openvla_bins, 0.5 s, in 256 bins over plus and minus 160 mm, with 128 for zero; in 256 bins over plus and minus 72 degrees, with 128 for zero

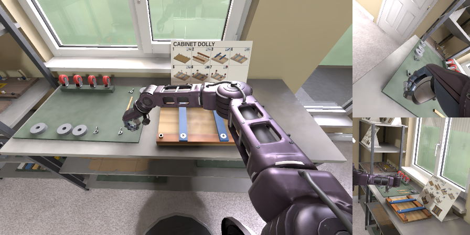R -184 45 620, 0 65 76, -100 -7 7, 8, tips 13 29 104, 20 51 105, 5 48 105, -8 34 49, -18 33 44. Base. Head -15 49. Camera 555, 0 -66 -75

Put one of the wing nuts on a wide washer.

216 120 106 129 156 161 0 128 132 126 128 127 127 128 126 127 127 129 127 128 129 127 128 128 128 128 128
